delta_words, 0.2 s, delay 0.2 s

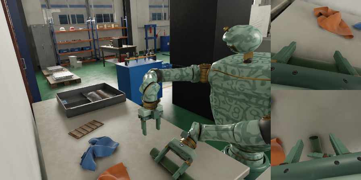R 46 458 741, 0 100 0, 85 0 52, 68. L 88 537 579, -76 45 -47, -53 0 85, 100. Base. Camera 570, -2 32 95, 100 7 0

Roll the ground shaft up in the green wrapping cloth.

R right 0 L left 2 down 2 near 2 tipaway 0
